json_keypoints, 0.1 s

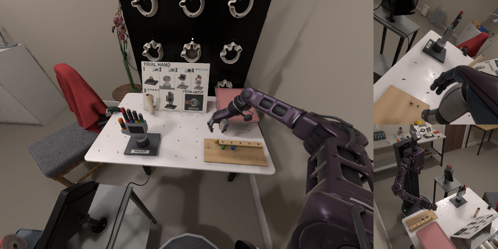R 513 -259 134, -11 5 -99, 43 90 0, 35, tips 13 15 105, 20 63 106, 5 63 105, -9 34 55, -18 32 50. Base. Head -14 46. Camera 129 -22 613, 68 -16 -72, -24 -97 0
{"arm": {"points": [526.2, -265.6, 253.1, 500.5, -284.0, 134.1, 524.5, -234.1, 134.0], "thumb": [12.9, 15.1, 104.6], "index": [20.3, 62.9, 105.7], "middle": [5.4, 63.4, 105.0], "ring": [-8.5, 33.7, 55.4], "little": [-17.6, 32.5, 49.8]}, "base": [0.0, 0.0, 0.000], "head": [-0.239, 0.800]}

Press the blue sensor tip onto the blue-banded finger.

{"arm": {"points": [510.1, -308.9, 222.9, 489.0, -331.6, 103.7, 506.0, -279.1, 103.5], "thumb": [12.7, 15.3, 104.6], "index": [20.2, 63.4, 105.5], "middle": [5.4, 63.4, 105.1], "ring": [-8.5, 33.7, 55.7], "little": [-17.3, 32.5, 49.8]}, "base": [-0.1, 0.2, 0.000]}
